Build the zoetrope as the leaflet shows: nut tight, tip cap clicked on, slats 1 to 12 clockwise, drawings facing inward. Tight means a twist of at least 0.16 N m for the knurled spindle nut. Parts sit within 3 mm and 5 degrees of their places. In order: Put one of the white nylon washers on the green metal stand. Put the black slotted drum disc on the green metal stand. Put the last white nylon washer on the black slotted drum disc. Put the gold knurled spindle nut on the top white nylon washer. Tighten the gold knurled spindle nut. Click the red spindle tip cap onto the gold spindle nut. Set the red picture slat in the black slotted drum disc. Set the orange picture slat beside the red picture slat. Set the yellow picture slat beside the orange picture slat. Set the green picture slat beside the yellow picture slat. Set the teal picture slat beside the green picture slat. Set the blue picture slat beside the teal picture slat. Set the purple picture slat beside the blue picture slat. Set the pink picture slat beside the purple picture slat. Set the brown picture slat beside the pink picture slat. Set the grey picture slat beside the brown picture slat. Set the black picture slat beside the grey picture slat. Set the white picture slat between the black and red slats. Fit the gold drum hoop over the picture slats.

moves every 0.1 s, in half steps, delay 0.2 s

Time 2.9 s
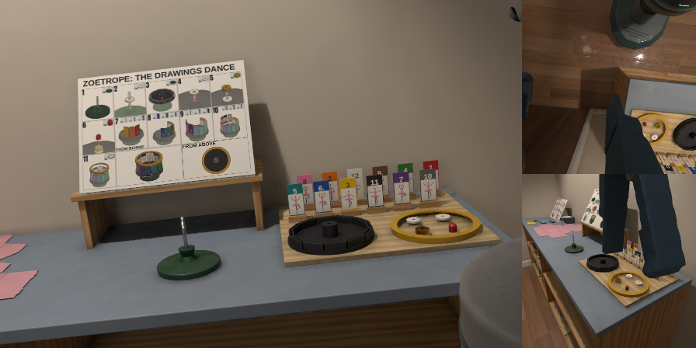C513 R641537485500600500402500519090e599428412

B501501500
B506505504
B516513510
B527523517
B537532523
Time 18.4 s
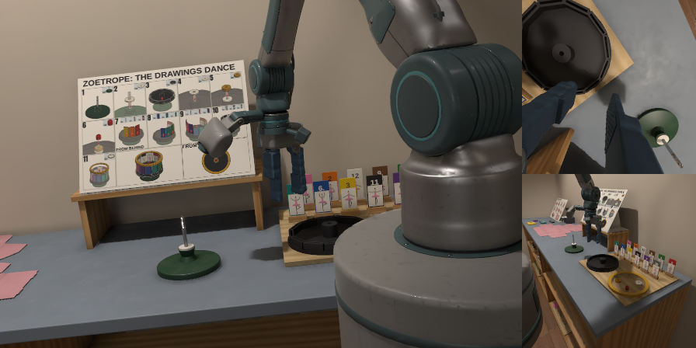C513 R505588549496600498419496442045e530452492

R572534510503500494500
R549522507
R528514503
R514504500
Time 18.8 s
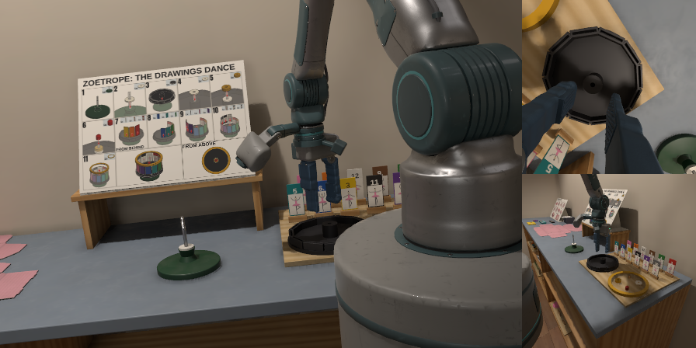C513 R520596552499600500419499442045e536455497

hold
hold
hold
hold
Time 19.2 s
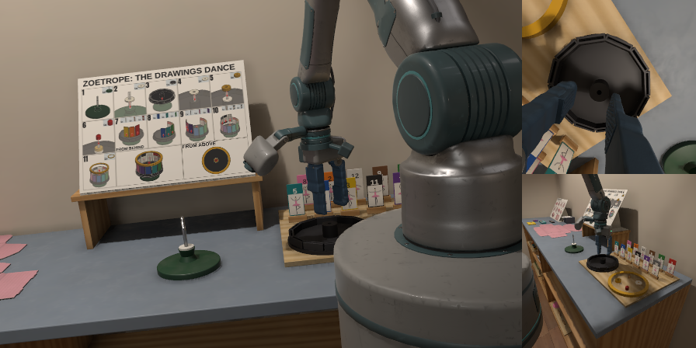C513 R522597552500600500418500442045e537456498

R500514497
R499532496
R499552496
R503556497
R504546499
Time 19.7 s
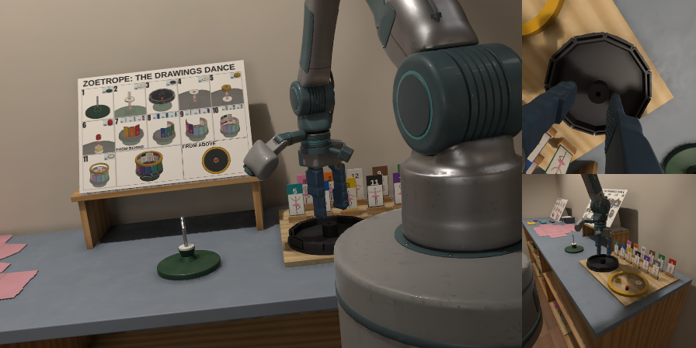C513 R521601552500600500418500442045e535459501

R506528500
R503512500
hold
hold
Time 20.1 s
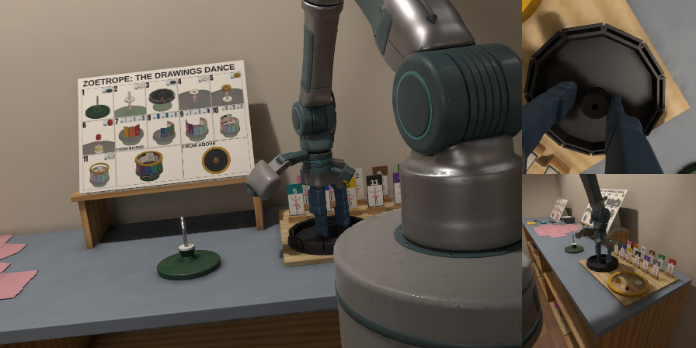C513 R522610552500600500418500442045e535464505

R501498499501502499481
hold
R501498499500500500500
hold
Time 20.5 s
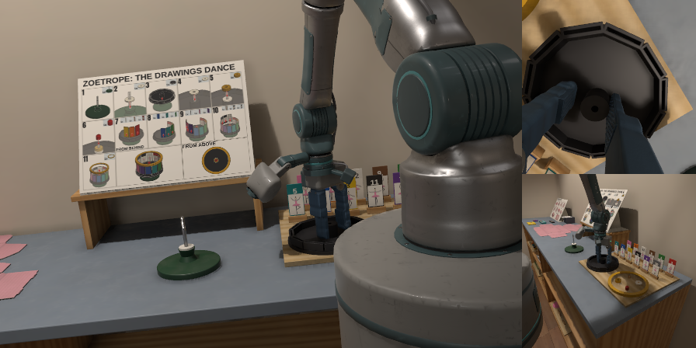C513 R522611552500600500418501443038e534464505

hold
R501498499500500500492
hold
hold
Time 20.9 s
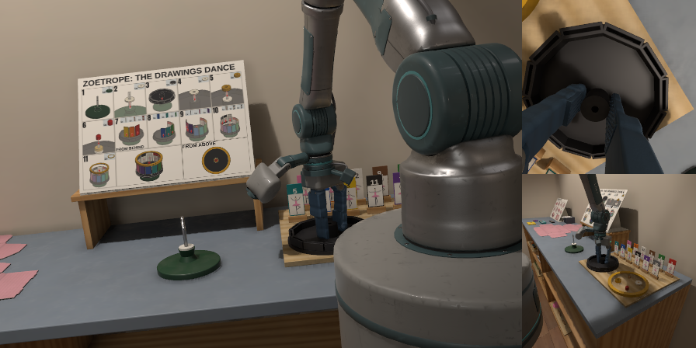C513 R522611552500600500418500443032e535465505

R501492499
R500486497
R501480499
R501474499
R501458499
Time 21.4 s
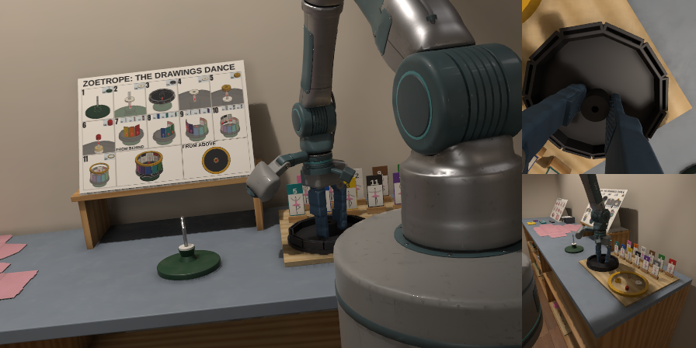C513 R522609552500600500418500443032e535463504

R501442499
R501432499
R501434499
R501448499
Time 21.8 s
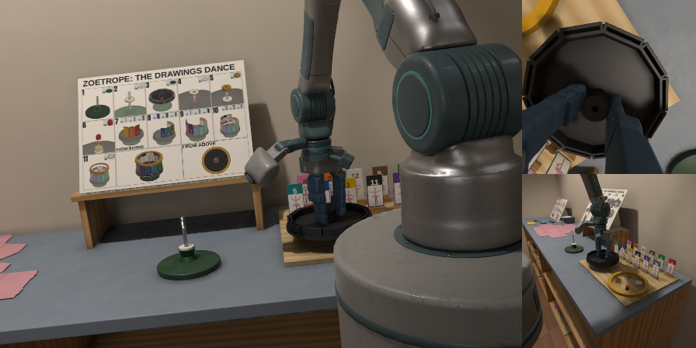C513 R522599552500600500418500443032e536457499

R501466499
R501482499
hold
hold
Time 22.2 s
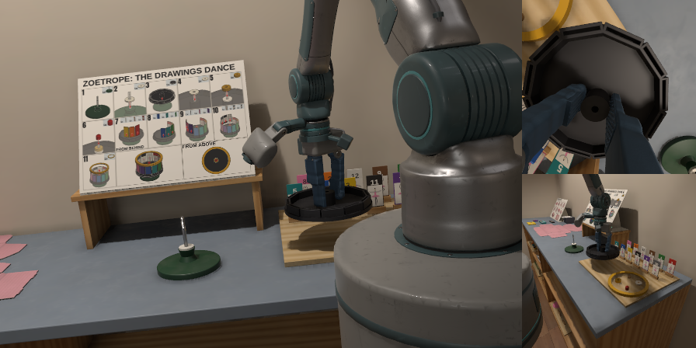C513 R522592552500600500418500443032e537453495

hold
R486490494
R466482491500498500500
R432468489501496499500
R405458484500496500500
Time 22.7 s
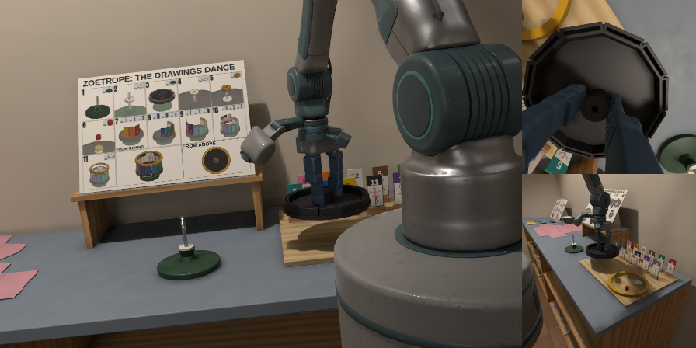C513 R519590551500600500418500442032e536452494

R381450480500496500500
R371448479501494501500
R367454477501494501500
R367460477500494503500
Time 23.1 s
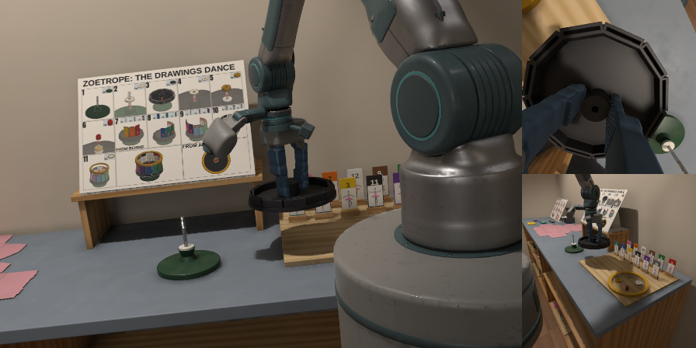C513 R496582548501600500420501440032e525450487

R364468477500494503500
R364474477500494503500
R367482477
R377492479500496500500
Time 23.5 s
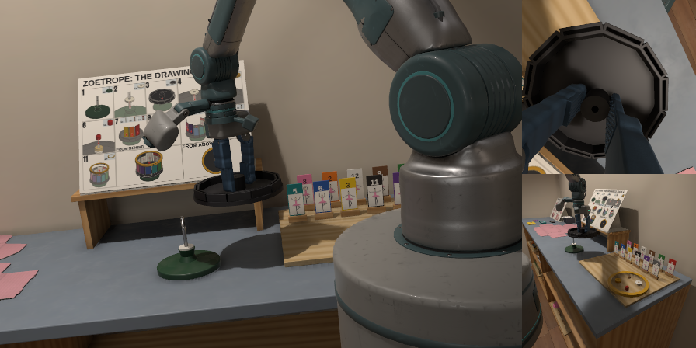C513 R468575543501600500423501437032e513453483

R402510484501494501500
R431524487
R465528493500498503500
R487522496
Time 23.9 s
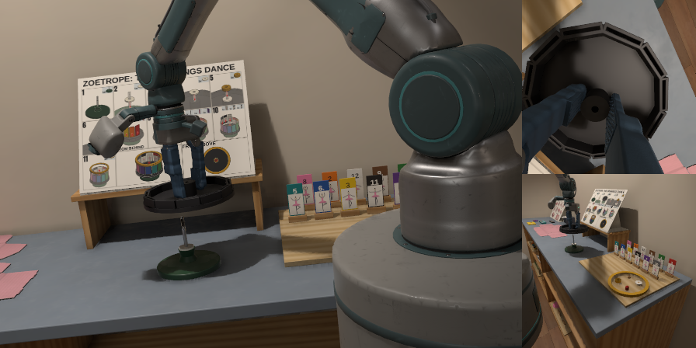C513 R447577540501600500425501434032e502460482

R500512500
hold
hold
hold
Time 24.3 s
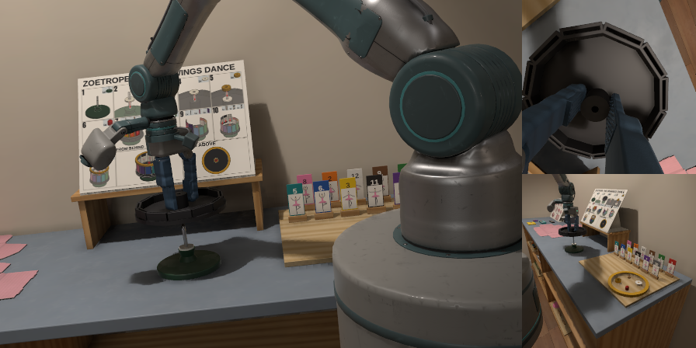C513 R445581539500600500425500434032e500463483

R503500497
R503506497
R503510497
R501510499
R501510499
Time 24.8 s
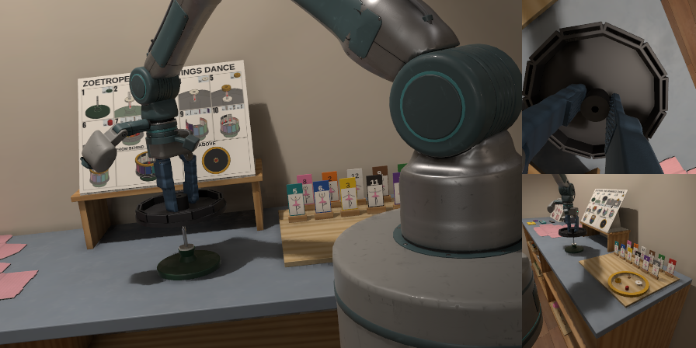C513 R445583539500600500425500434032e499463484

R501508499
R503504497
hold
hold
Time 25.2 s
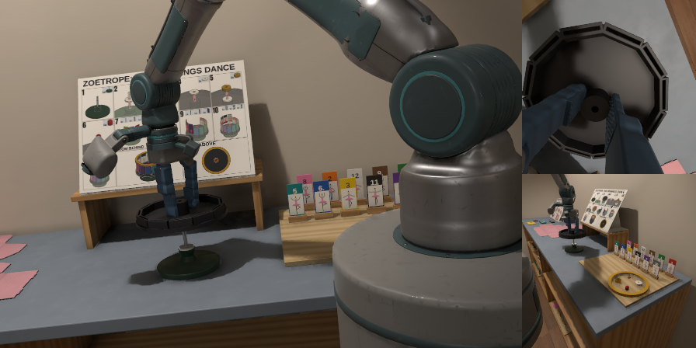C513 R445586539500600500425500434032e499465484

hold
R503508497
R503524497
R503544497
R503552497
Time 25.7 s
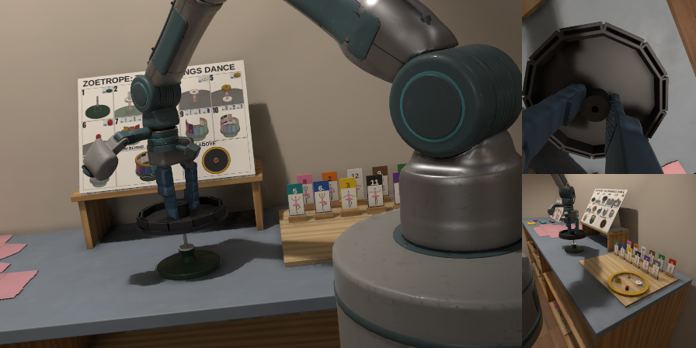C513 R445588539500600500425500434032e498466485

R503548497
R504536499
R504524499
R503516497500500500514
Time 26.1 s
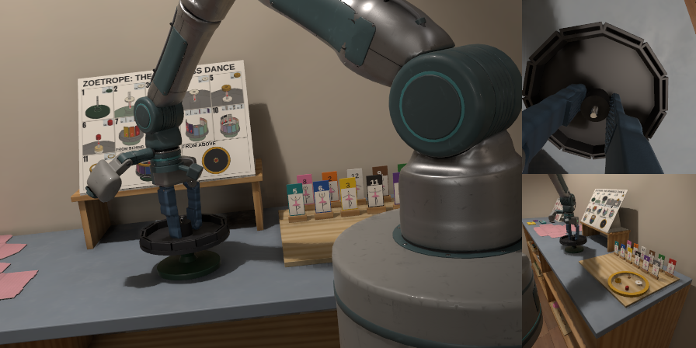C513 R445598539500600500425500434032e495472488

R503508497500500500512
hold
hold
R501494499
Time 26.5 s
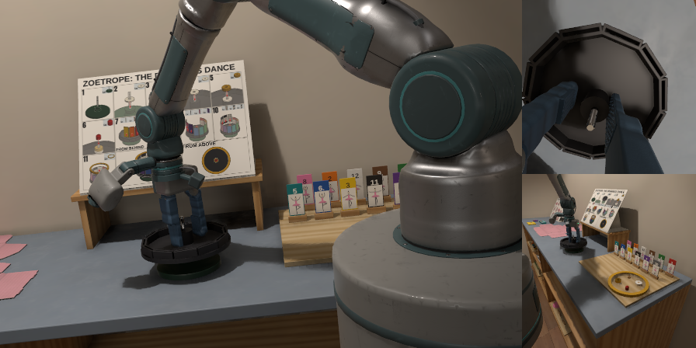C513 R445601539500600500425500434044e495473489

R500480497
R499460496
R499428496
R506404497500502500491
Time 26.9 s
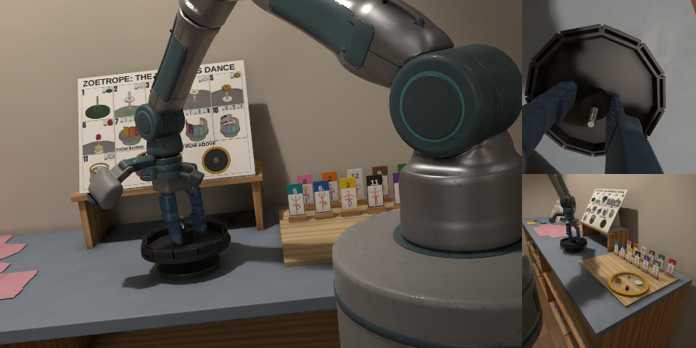C513 R444598539500600500425500434044e495471488

R531394503500516500500
R562408509500532500500
R599446517499540501500
R624482520499538501500
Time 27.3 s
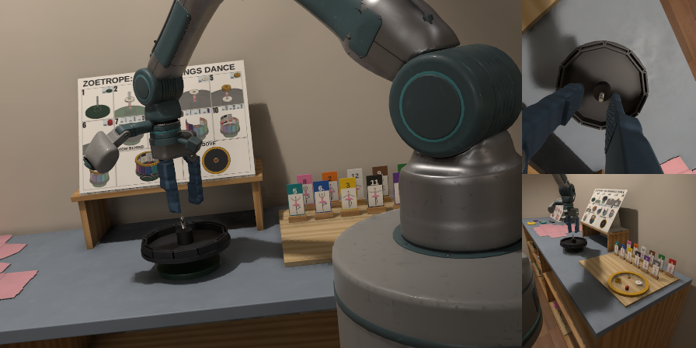C513 R450579540500600501418500443035e503459483

R639502523500538500500
R640502524500536500500
R639502523499536499500
R640502524499536499500
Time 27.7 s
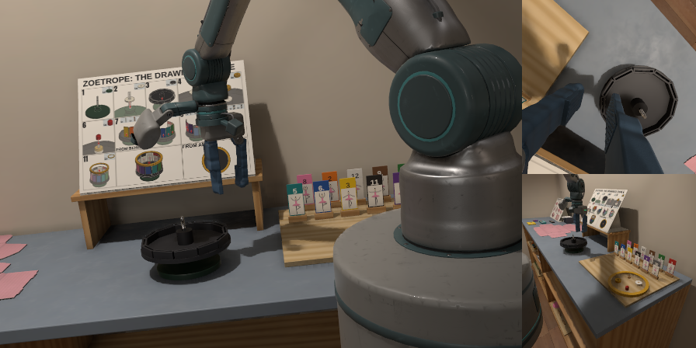C513 R477577545498600500406498467035e518451484

R639504523501538499500
R640506521501538499500
R639510523501538499500
R640514524500536500500
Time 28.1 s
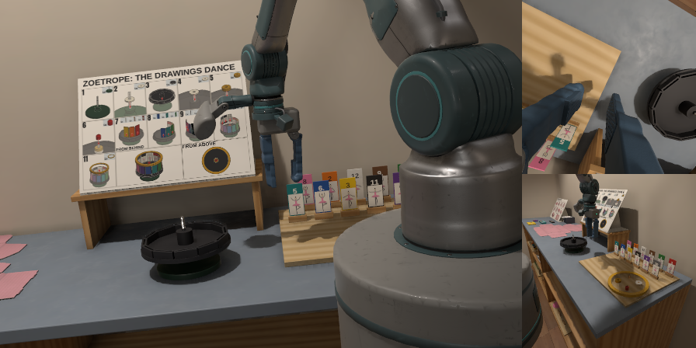C513 R505578550498600500400498493035e532447487

R640516524500536500500
R639518523501538499500
R636522523500538497500
R636526523500536497500
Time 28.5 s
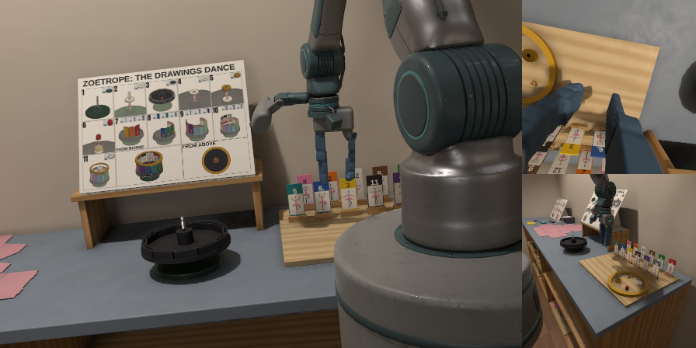C513 R533582556497600501402497520035e546448491

R637530524501536499500
R634530524501536499500
R629528524501536499500
R617526521501532499500
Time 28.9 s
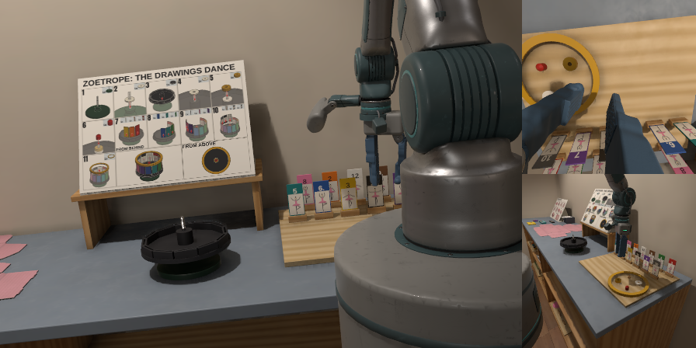C513 R561588561497600501411497545035e560452497

R599522517501526499500
R578518513501522499500
R552512510500516497500
R531506506500508497500
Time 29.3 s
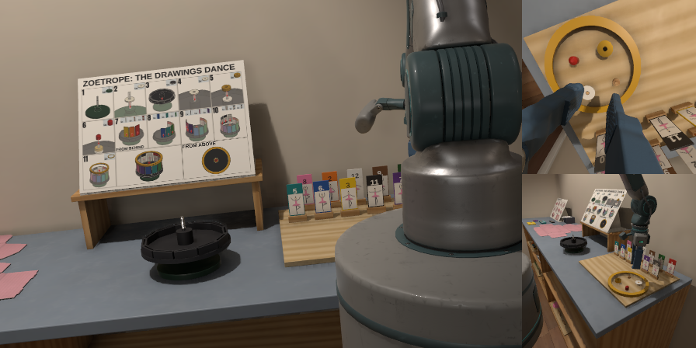C513 R582593565496600502422496562035e572458501

R513500501
R504498499501500499500
hold
hold
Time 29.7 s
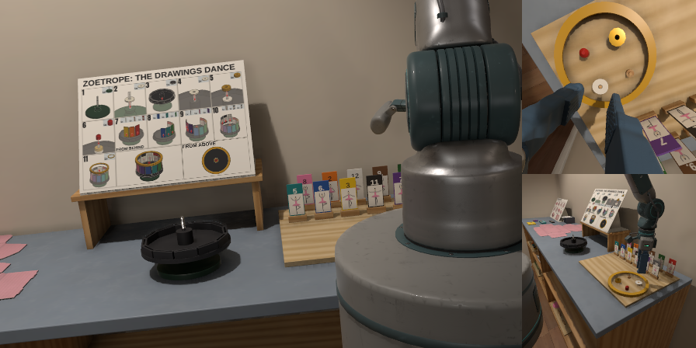C513 R587594566497600502424497565035e574460502

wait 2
R496498499
hold
R496498499
hold
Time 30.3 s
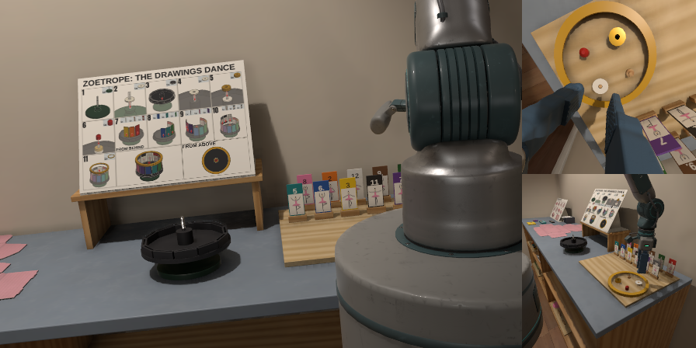C513 R586594566498600502424497565035e574460502

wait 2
R499510499500504500500
R499526499500506500500
R499548501500506500500
R499562501501506499500
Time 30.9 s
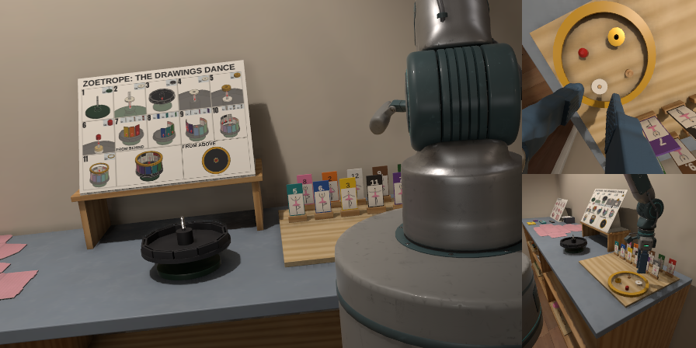C513 R586596566498600502425497566035e574461503

R499564499
R499554499
R499536499
R500520497
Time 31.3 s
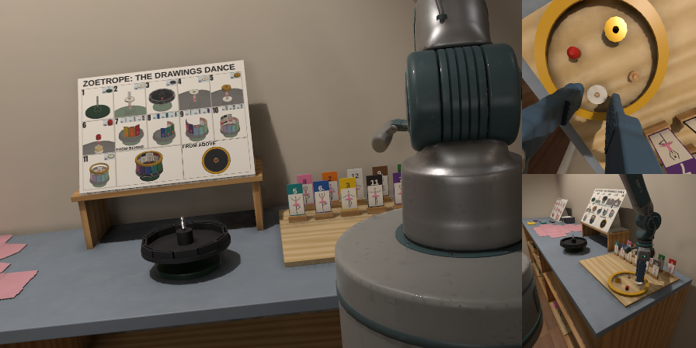C513 R586608566498600502427497568035e575469509

R500508497
R501502496
R500502497
R500502497500502500490
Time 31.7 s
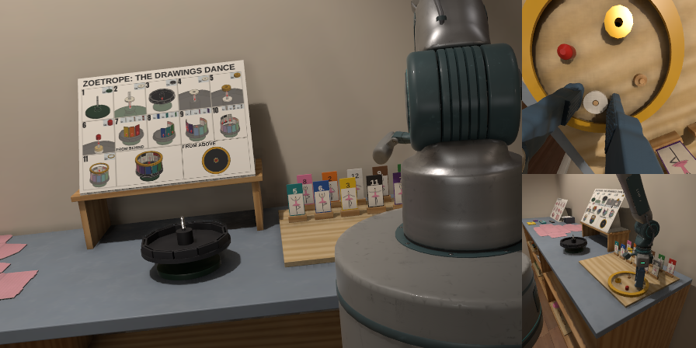C513 R586613566498600502427497568035e575471510

hold
R500502497500500500500
hold
hold
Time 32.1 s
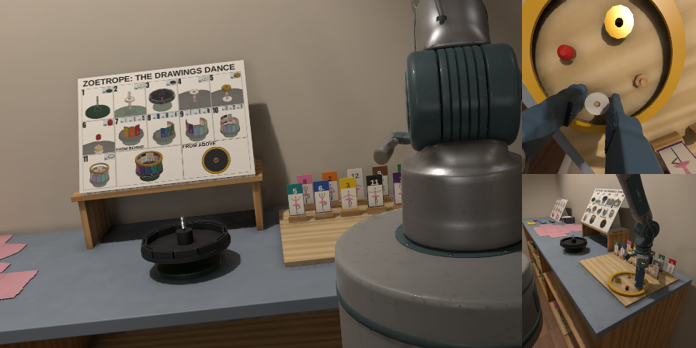C513 R586613566498600502428497569031e575471510

hold
R499498499
R499492499
R499484499
R499476499
R500460497
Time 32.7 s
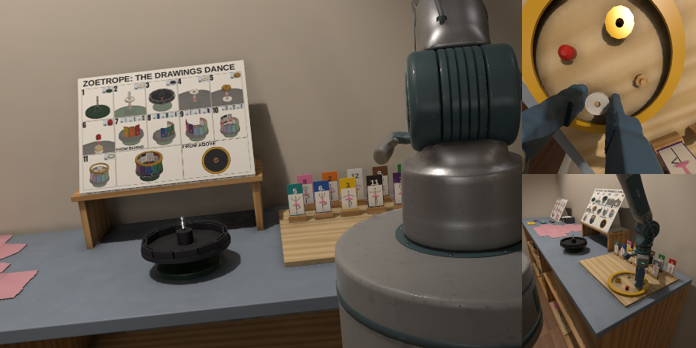C513 R586612566498600502427497569030e575471510

R501444499
R500434500
R499436499
R497450497
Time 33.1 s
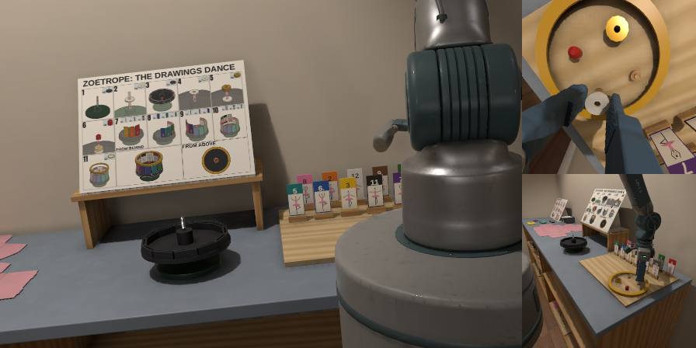C513 R587602566498600503427497569030e574464505

R499466499
R499484499
hold
hold
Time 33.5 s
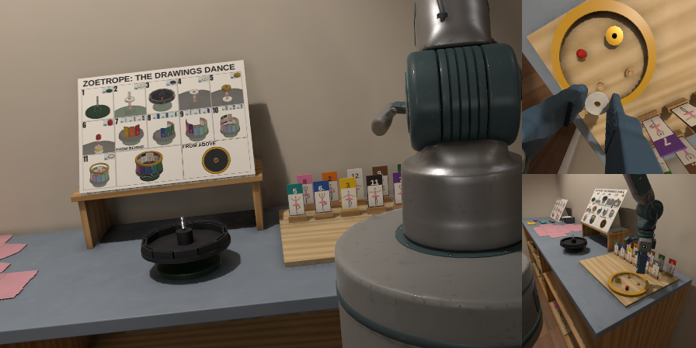C513 R586595566498600502427497569030e574460502

R483494494
R460490491
R422482487
R391476484
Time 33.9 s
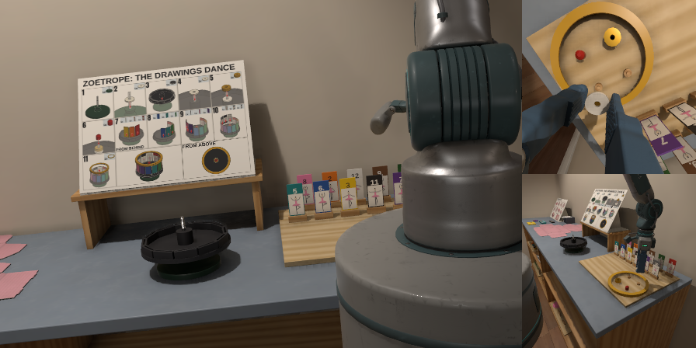C513 R583594565498600502427497569030e572459501

R368470479
R360468476
R357468479
R357468479
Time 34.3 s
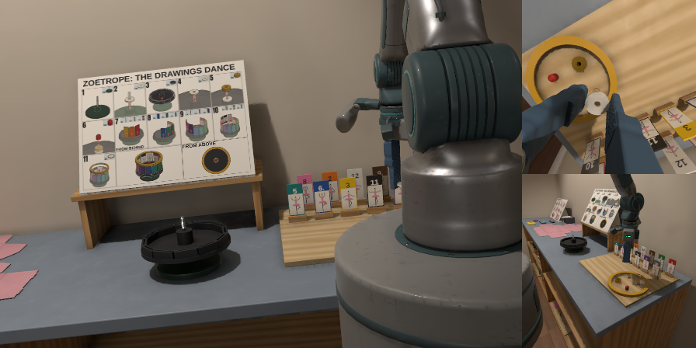C513 R558589561499600503427497569030e558453497

R357470479
R357470479
R357474479
R356478480
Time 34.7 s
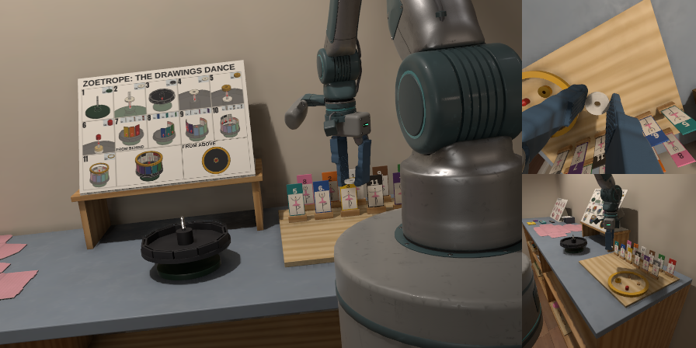C513 R529583557499600502427498569030e543449492

R354482479
R354484479
R356488477
R356492480
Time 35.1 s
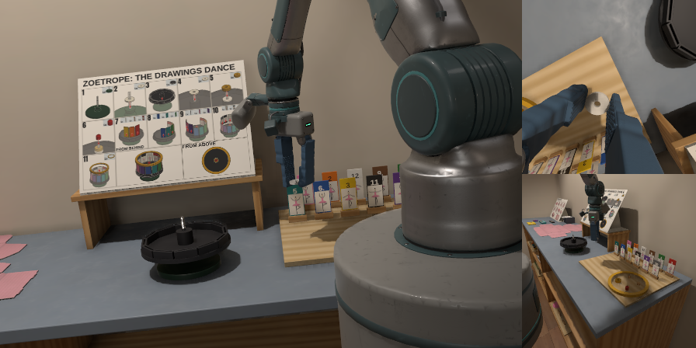C513 R499580553499600502427498569030e528450488

R356496480
R357496479
R363498479
R370502480
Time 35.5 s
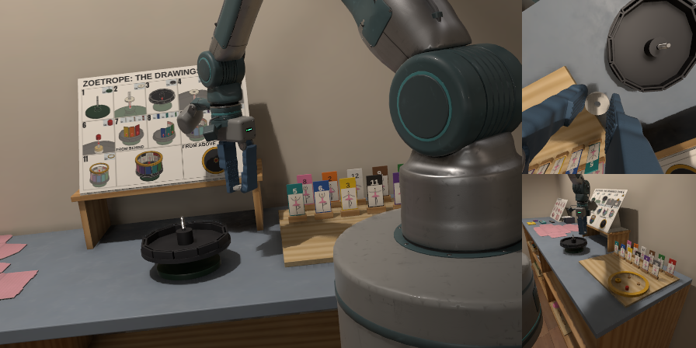C513 R469579548499600502427498569030e513455486

R394514484
R424526489
R459528493
R483524497
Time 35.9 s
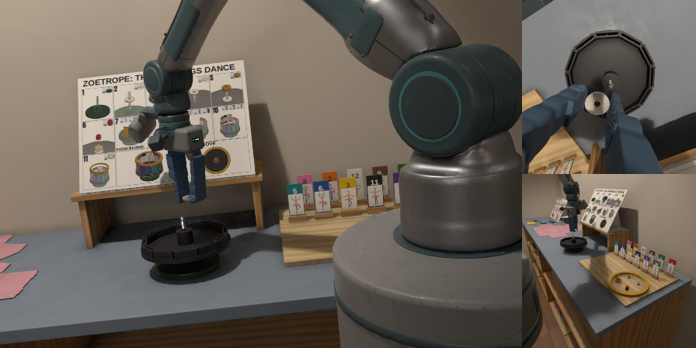C513 R447582545499600502427498569030e501464486

R499512499
hold
hold
hold
